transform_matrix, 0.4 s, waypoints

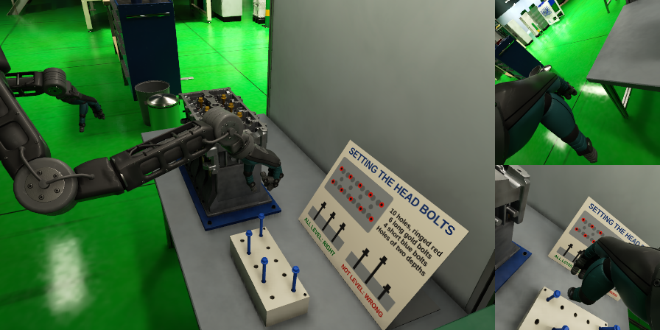R 295 -762 232, 0 0 -100, 64 -77 0, 24, tips 15 27 124, 24 66 126, 6 66 125, -10 40 66. L 576 -4 163, 0 0 -100, -100 0 0, 96, tips 15 12 123, 21 -106 124, 4 -106 125, -13 -107 122. Camera -445 -968 782, 80 26 -54, 31 -95 0
right matrix: 0.767 0.642 -0.002 0.295 0.642 -0.767 0.002 -0.762 0.000 -0.003 -1.000 0.232; gripper: 0.024; thumb: 0.015 0.027 0.124; index: 0.024 0.066 0.126; middle: 0.006 0.066 0.125; ring: -0.010 0.040 0.066
left matrix: 0.000 -1.000 0.000 0.576 -1.000 0.000 0.000 -0.004 0.000 0.000 -1.000 0.163; gripper: 0.096; thumb: 0.015 0.012 0.123; index: 0.021 -0.106 0.124; middle: 0.004 -0.106 0.125; ring: -0.013 -0.107 0.122

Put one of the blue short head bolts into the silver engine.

right matrix: 0.767 0.641 0.000 0.293 0.641 -0.767 0.001 -0.763 0.000 -0.001 -1.000 0.138; ring: -0.010 0.041 0.066
left matrix: -0.001 -1.000 0.000 0.576 -1.000 0.001 0.000 -0.004 0.000 0.000 -1.000 0.163
